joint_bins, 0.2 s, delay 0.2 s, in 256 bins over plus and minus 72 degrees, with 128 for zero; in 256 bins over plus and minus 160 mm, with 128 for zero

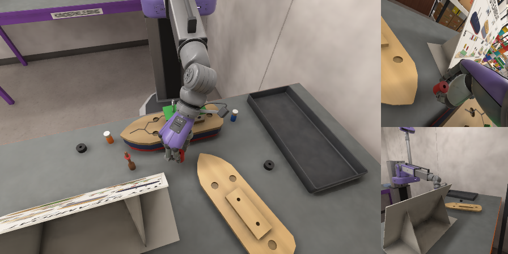R joints -1 79 194 -32 -57 60, 800 -54 60, -1 0 -100, 69 -72 -1, 23, tips 15 28 122, 23 65 123, 7 66 123, -8 29 64, -17 31 57. Torso joints 709. Base. Camera 1102 -80 574, -61 11 -79, 17 99 1

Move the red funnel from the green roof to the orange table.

128 127 127 127 129 129 22 127 123 130 128 130 129 128 130 129 128 128 128 128 128 128 128 128 128 128
